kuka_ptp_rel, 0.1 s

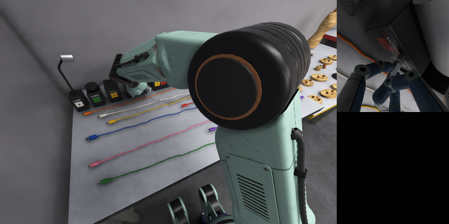R joints -22 15 91 -47 41 115, 624 120 50, 57 -22 -79, 29 -84 45, 15, tips 0 -8 142, -18 -10 95, -12 14 145. Torso joints 45. Base. Camera 88 181 466, 62 -24 -75, -37 -93 0

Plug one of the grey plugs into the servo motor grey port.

GRIP(0.7)
